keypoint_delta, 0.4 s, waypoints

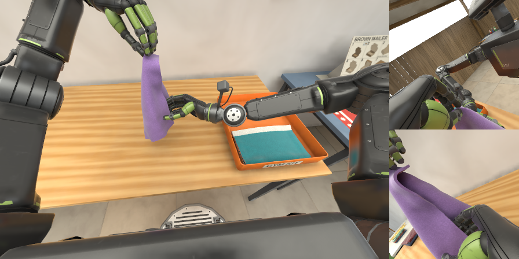R -96 305 316, -94 18 -28, -28 4 96, 43, tips 14 18 124, 21 76 126, 4 76 125, -13 76 122, -28 78 110. L -125 134 352, 39 88 -27, -79 47 39, 0, tips 18 -43 123, 21 -59 126, 4 -54 124, -13 -51 121, -27 -52 109. Base. Head -5 52. Camera 526, 0 79 61, 100 0 0

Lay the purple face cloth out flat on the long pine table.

R501568490499500499499501508t500500500i500500500m500500500l500500500 L500500500t499487495i499514495m501503499r500500500l500500500 B500500500
